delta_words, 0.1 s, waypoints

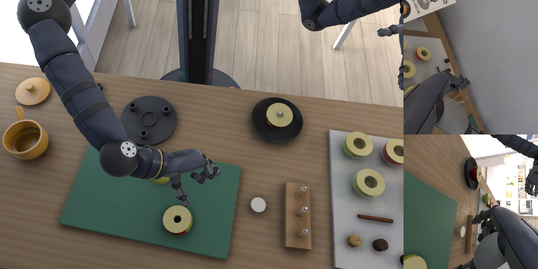R 17 693 212, 45 77 -45, 70 0 71, 59, tips 15 -4 124, 15 98 125, 6 44 74, -10 41 66, -21 39 60. L 406 475 414, -79 1 -62, -57 -39 72, 96, tips 15 12 123, 21 -106 124, 4 -106 125, -13 -107 122, -28 -104 102. Camera 797, 2 90 44, 100 -3 0

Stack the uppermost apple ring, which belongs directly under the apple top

R left 33 down 17 near 35 tipnear 1 cw 6 tipright 1t500500500i500500500m500500500r500500499l501500500 L right 0
